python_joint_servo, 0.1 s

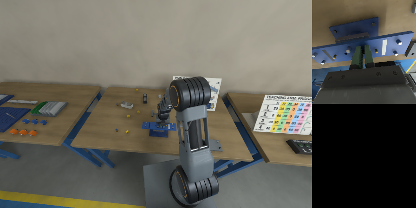R joints -4 29 122 0 29 19, 436 29 91, 0 0 -100, -24 -97 0, 8. Torso joints 585. Base. Head -10 46. Camera 19 152 763, 68 -12 -72, -17 -98 0
arm.servo_j([-0.078, 0.500, 2.134, -0.003, 0.507, 0.327])
arm.gripper.move(0.008)
torso.move(0.585)
base.move(0.000, 0.000, 0.000)
head.move(-0.175, 0.803)

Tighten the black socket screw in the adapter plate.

arm.servo_j([-0.074, 0.497, 2.140, 0.013, 0.501, 0.606])
arm.gripper.move(0.000)
head.move(-0.172, 0.804)
